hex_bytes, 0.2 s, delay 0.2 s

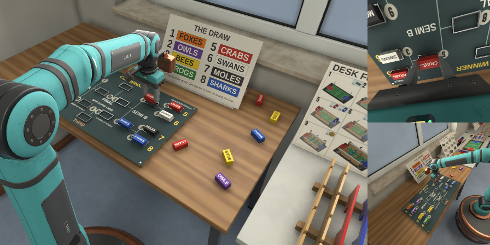R -125 700 834, 0 100 0, -82 0 58, 49. Camera 1556, 0 71 70, 100 0 0

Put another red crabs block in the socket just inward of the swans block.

800800800800800800A48
